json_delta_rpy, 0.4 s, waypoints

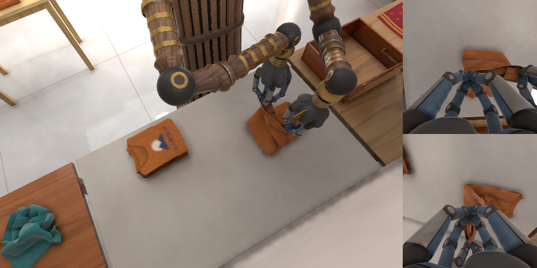R 472 24 937, 18 -23 -96, 53 84 -11, 4, tips 0 -8 178, 9 1 178, -1 15 177, -16 2 177. L 628 60 939, -5 -28 -96, -53 -80 27, 0, tips 0 10 179, 9 -2 179, -3 -9 178, -14 -1 172. Base. Camera 944 -361 1855, -42 9 -90, 35 93 -7

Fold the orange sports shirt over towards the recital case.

{"right": {"position": {"x": -10.6, "y": 46.7, "z": -42.9}, "rotation": {"roll": -1.5, "pitch": -0.2, "yaw": 0.2}, "grip": 0.00, "thumb": {"thumb_x": 0.0, "thumb_y": 22.0, "thumb_z": -14.8}, "index": {"index_x": -30.9, "index_y": -1.1, "index_z": -23.9}, "middle": {"middle_x": 1.4, "middle_y": -27.6, "middle_z": -19.3}, "ring": {"ring_x": 30.2, "ring_y": -2.4, "ring_z": -20.7}}, "left": {"position": {"x": -10.6, "y": 47.3, "z": -43.5}, "rotation": {"roll": -1.6, "pitch": 0.0, "yaw": 0.0}, "thumb": {"thumb_x": 0.0, "thumb_y": -24.7, "thumb_z": -16.7}, "index": {"index_x": -32.4, "index_y": 1.7, "index_z": -24.3}, "middle": {"middle_x": 2.9, "middle_y": 30.5, "middle_z": -23.4}, "ring": {"ring_x": 16.6, "ring_y": 1.3, "ring_z": -10.8}}}
